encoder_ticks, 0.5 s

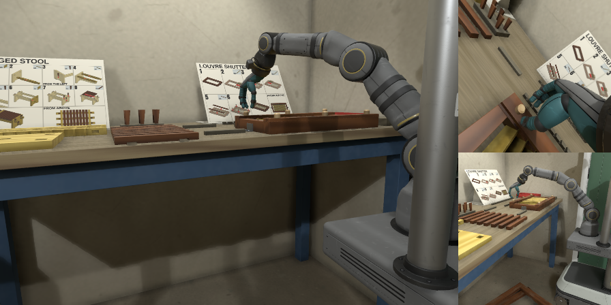R joints -18 33 4 46 -7 64 7, 600 203 880, 0 0 -100, 97 25 0, 31, tips 13 18 104, 18 61 105, 3 61 105. Torso joints 255. Base. Camera -389 582 893, 94 -29 -17, -30 -95 -2
1840,2424,2095,2577,1970,2774,2131,31,13,18,104,18,61,105,3,61,105,255,0,0,2048

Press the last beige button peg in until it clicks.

1966,2374,2085,2637,2025,2761,2060,31,13,17,104,18,61,105,4,60,105,255,0,0,2048
